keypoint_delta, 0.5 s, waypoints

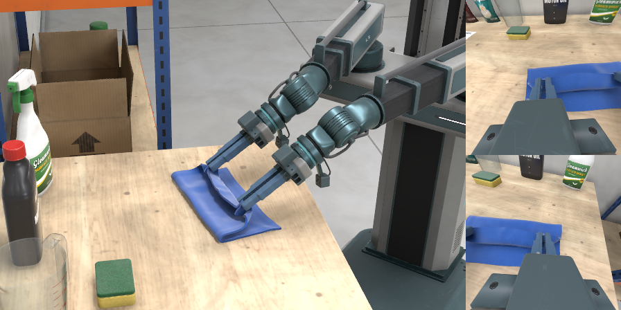R -26 836 1445, -77 53 -35, -42 0 91, 4. L 41 836 1297, -77 53 -35, -42 0 91, 8. Camera 1786, 1 49 87, 100 -2 0

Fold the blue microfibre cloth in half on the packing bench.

R503500501498501504502501495 L504500502501500496497500504
